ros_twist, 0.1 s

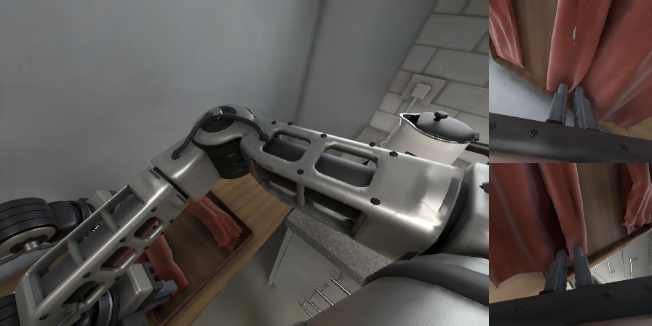R 238 81 35, 19 -43 -89, 31 -83 46, 11. L 441 156 30, 45 -31 -84, -30 83 -47, 11. Base. Head -22 45. Camera 115 -31 449, 66 -27 -71, -37 -93 0

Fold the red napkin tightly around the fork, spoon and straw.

right_twist: {linear: {x: -0.007, y: 0.008, z: 0.005}, angular: {x: 0.00, y: 0.00, z: 0.00}}
right_gripper: {position: 0.011}
left_twist: {linear: {x: -0.003, y: 0.006, z: 0.010}, angular: {x: 0.00, y: 0.00, z: 0.00}}
left_gripper: {position: 0.011}
cmd_vel: {linear: {x: 0.000, y: 0.000}, angular: {z: 0.00}}
head: {pan: 0.00, tilt: 0.00}
